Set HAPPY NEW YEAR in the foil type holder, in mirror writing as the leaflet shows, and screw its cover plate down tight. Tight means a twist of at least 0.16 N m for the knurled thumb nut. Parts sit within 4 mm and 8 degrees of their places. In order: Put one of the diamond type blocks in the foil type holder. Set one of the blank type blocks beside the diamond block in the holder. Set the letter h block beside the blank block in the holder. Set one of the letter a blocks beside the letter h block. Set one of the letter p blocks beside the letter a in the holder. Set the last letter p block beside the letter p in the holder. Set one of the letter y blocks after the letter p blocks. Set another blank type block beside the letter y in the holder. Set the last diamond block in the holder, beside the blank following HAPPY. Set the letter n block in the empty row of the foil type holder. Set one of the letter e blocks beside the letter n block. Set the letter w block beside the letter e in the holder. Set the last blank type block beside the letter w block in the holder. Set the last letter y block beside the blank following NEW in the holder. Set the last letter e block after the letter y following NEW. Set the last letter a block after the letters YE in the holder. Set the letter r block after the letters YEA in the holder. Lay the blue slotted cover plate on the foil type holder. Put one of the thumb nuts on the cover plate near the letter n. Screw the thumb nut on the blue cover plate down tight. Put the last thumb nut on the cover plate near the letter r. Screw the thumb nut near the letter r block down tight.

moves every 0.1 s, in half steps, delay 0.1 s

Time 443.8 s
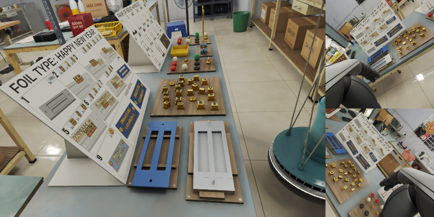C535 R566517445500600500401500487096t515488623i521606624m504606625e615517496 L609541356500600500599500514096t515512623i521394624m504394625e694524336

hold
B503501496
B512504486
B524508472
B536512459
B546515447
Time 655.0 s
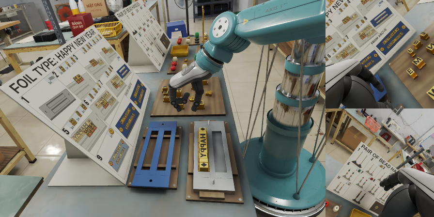C535 R521517487500600500407500537096t515488623i521606624m504606625e588517508 L509582368500600500599500487014t515474624i515432626m507457574e578508312

L496500559
L498500559500502500500
L498498559
L496500555500502500500
L495502554
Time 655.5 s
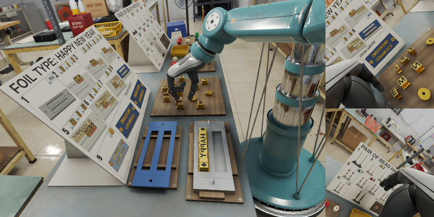C535 R521517487500600500407500537096t515488623i521606624m504606625e588517508 L508582382500600500599500485014t515474624i515432626m507457574e576517320

L496500552500502500500
L495496554
L494498555500502500500
L492500557
L493502550500502500500
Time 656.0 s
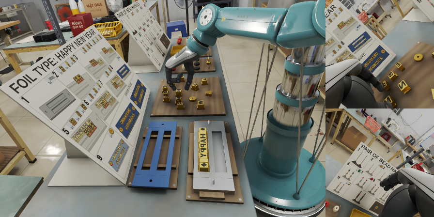C535 R521517487500600500407500537096t515488623i521606624m504606625e588517508 L506582398500600500599500484014t515474624i515432626m507457574e573526334

L496504542
L498514529e490510523
L500522517
L500524507
L500520503
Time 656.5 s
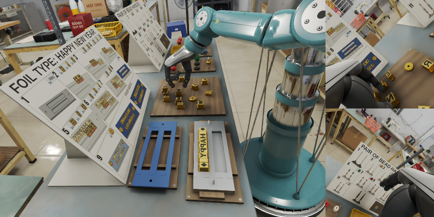C535 R521517487500600500407500537096t515488623i521606624m504606625e588517508 L506585404500600500599500483014t515474624i515432626m507457574e571529340

L500512500
hold
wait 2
L499502502
L499504502500502500500
L496508502
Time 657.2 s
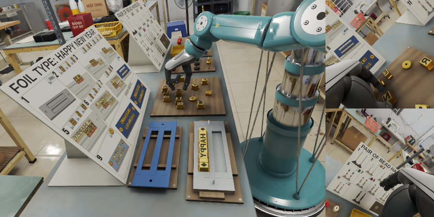C535 R521517487500600500407500537096t515488623i521606624m504606625e588517508 L505588405500600500599500483014t515474624i515432626m507457574e571529341

L494512501
L499512502
L502512501
L503510500
L500508500
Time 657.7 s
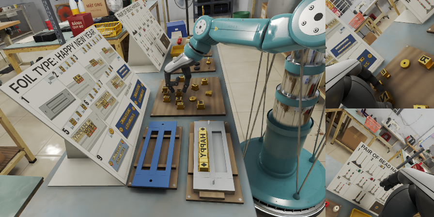C535 R521517487500600500407500537096t515488623i521606624m504606625e588517508 L505591405500600500598500482014t515474624i515432626m507457574e571530342

L500504500
hold
Lt500497500i500504500
Lt500495500i500506500
Li500506500
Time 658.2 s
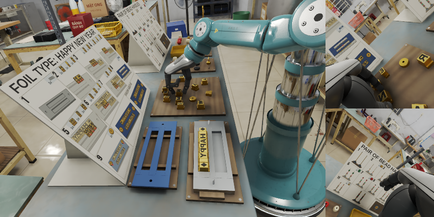C535 R521517487500600500407500537096t515488623i521606624m504606625e588517508 L505591405500600500598500482011t515471624i515436626m507457574e571530342

Lt500496500i500507500
Lt500496500i501507500
Lt501498499i501504498
Lt501494498i501507497m500500498
Lt501493498m500500497
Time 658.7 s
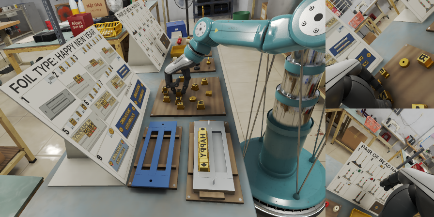C535 R521517487500600500407500537096t515488623i521606624m504606625e588517508 L505591405500600500598500482007t515470624i516440625m507457574e571530342

Lt501492498i501507498m500500497
Lm500500497
hold
Lm500500497
hold
Lm500500497
hold
Lm500500497
L500498500
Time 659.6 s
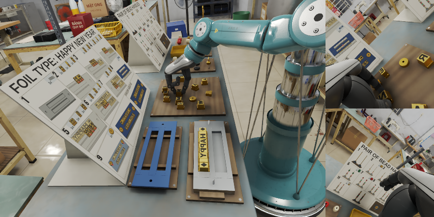C535 R521517487500600500407500537096t515488623i521606624m504606625e588517508 L505592405500600500598500482006t515469624i516440625m507456567e571530342

L500496500
L498494499
L498494499
L500490500
L500488500
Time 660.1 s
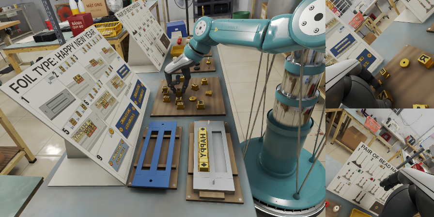C535 R521517487500600500407500537096t515488623i521606624m504606625e588517508 L505591405500600500598500482006t515469624i516440625m507456565e571530342

L500490500
L500490500
L500490500
L498490499
L498490499
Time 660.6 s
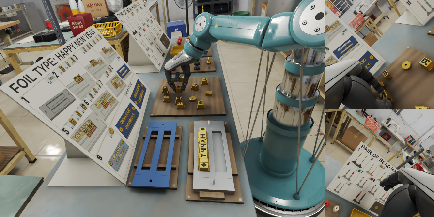C535 R521517487500600500407500537096t515488623i521606624m504606625e588517508 L505588405500600500598500482006t515469624i516440625m507456565e571529341

L500488500
L501490498
L502490497
L504492491
L506494485
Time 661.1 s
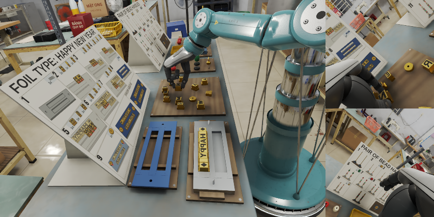C535 R521517487500600500407500537096t515488623i521606624m504606625e588517508 L505585404500600500598500482006t515469624i516440625m507456565e571529340

L507496480
L507498478
L508500476
L508502476
L508500479500498500500
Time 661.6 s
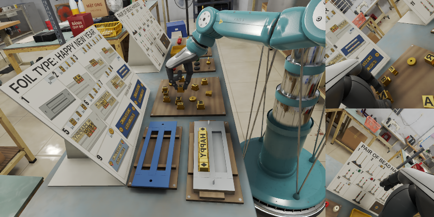C535 R521517487500600500407500537096t515488623i521606624m504606625e588517508 L507584399500600500598500482006t515469624i516440625m507456565e573527335

L509500482
L507500480
L508500479
L508498479
L510498480
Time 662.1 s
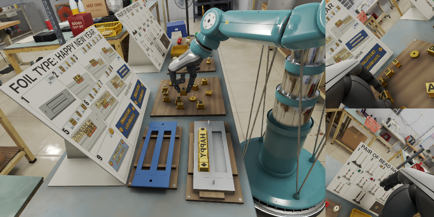C535 R521517487500600500407500537096t515488623i521606624m504606625e588517508 L509584394500600500599500483006t515469624i516440625m507456565e575525330

L507498480500498500500
L508500479
L507498478e502484477
L508498479
L508500479
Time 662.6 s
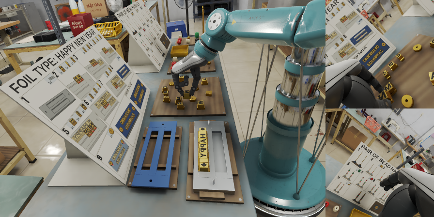C535 R521517487500600500407500537096t515488623i521606624m504606625e588517508 L511584388500600500599500484006t515469624i516440625m507456565e577521325

L508500479
L507500478500498500500
L507502478
L508502479
L508500479
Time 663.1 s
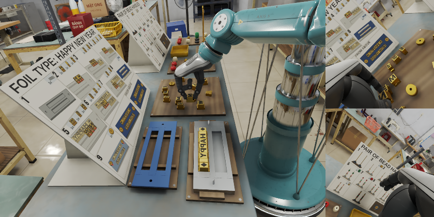C535 R521517487500600500407500537096t515488623i521606624m504606625e588517508 L514584382500600500599500485006t515469624i516440625m507456565e580517320

L507500478
L507500478
L508500476
L511500476500498500500
L510500477
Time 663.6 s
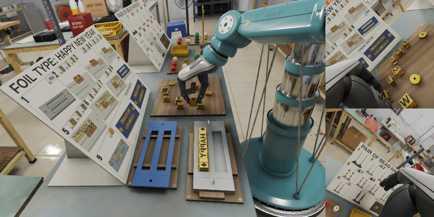C535 R521517487500600500407500537096t515488623i521606624m504606625e588517508 L516584376500600500599500485006t515469624i516440625m507456565e582513315

L507498478
L507498478
L508500476
L508500476500498500500
L508500479
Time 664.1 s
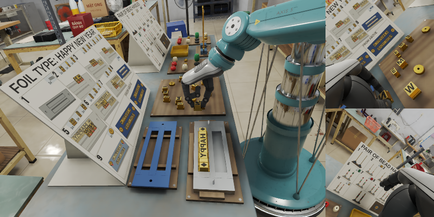C535 R521517487500600500407500537096t515488623i521606624m504606625e588517508 L518584369500600500599500486006t515469624i516440625m507456565e584509311

L508500479
L508502479
L508500479
L507500478
L510502477500498500500
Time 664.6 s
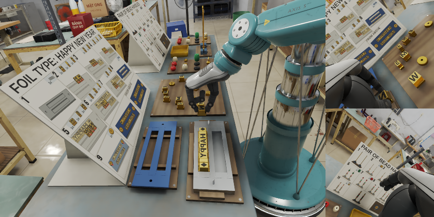C535 R521517487500600500407500537096t515488623i521606624m504606625e588517508 L520584364500600500599500486006t515469624i516440625m507456565e586504308

L510502477e504482488
L511500478
L508498479
L508498479
L510500477
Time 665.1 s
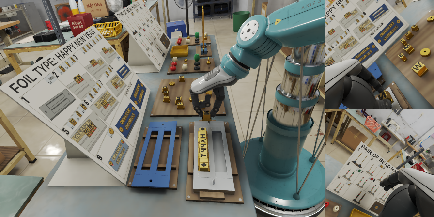C535 R521517487500600500407500537096t515488623i521606624m504606625e588518508 L522584358500600500599500487006t515469624i516440625m507456565e587500306

L508500476
L508500476500498500500
L508500476
L508500479
L508500479
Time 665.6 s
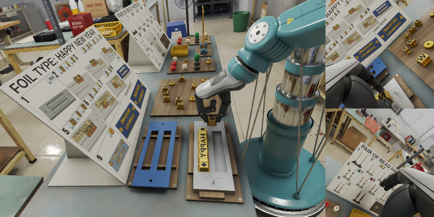C535 R521517487500600500407500537096t515488623i521606624m504606625e588518508 L524584352500600501599500488006t515469624i516440625m507456565e590496303

L507500478
L506504482
L504508488498498499500
L502510494
L500510500500500500500
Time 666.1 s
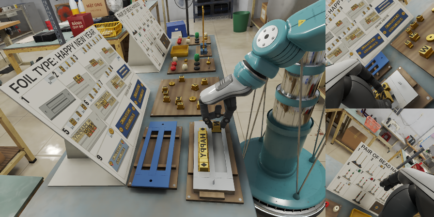C535 R521517487500600500407500537096t515488623i521606624m504606625e588518508 L526585347500600500599500489006t515469624i516440625m507456565e592494302

L499508502
L500506500
L500504500
L502502501
hold
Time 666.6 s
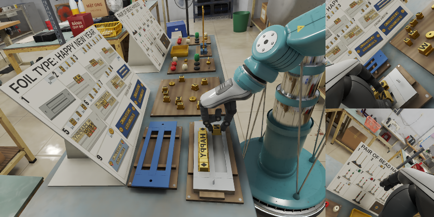C535 R521517487500600500407500537096t515488623i521606624m504606625e588518508 L526587347500600500599500489006t515469624i516440625m507456565e592496303

hold
L500500500
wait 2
L500502500
hold
L500504503
L500504503
L502504501
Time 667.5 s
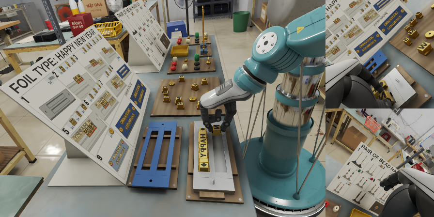C535 R521517487500600500407500537096t515488623i521606624m504606625e588518508 L526588348500600500599500489006t515469624i516440625m507456565e592496303

hold
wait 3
L502500501
L503502500
L503504500
L502506501
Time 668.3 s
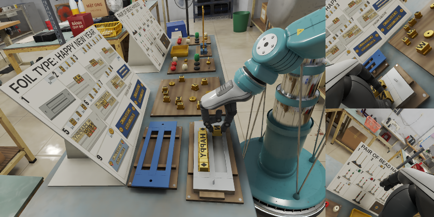C535 R521517487500600500407500537096t515488623i521606624m504606625e588518508 L527589348500600500599500489006t515469624i516440625m507456565e593497304

L500506503
L500504500
L500502500
hold
hold
